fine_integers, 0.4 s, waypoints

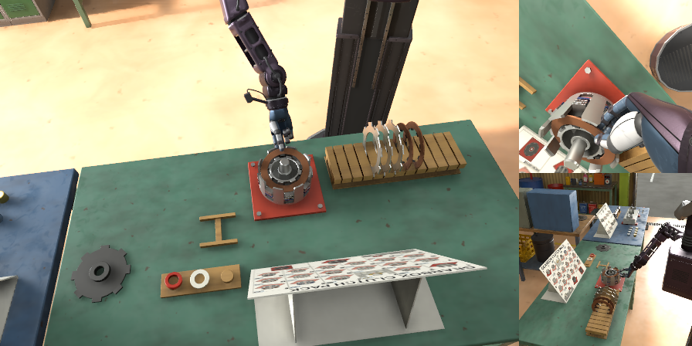R 506 -240 94, 91 35 -20, -21 -3 -98, 1, tips 11 29 105, 19 44 104, 4 42 104, -9 36 47, -18 35 43. Base. Camera 1153 -117 912, -56 -17 -81, -20 98 -6
50573,-23973,9449,-14996,10888,-8245,144,1119,2902,10465,1902,4383,10432,409,4230,10443,-852,3622,4683,-1844,3517,4251,0,0,0

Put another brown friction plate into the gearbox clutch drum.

48520,-24727,9372,-15079,10950,-8190,441,1129,2935,10439,1918,4622,10457,308,4716,10531,-862,3643,4676,-1813,3518,4244,6,-5,-1
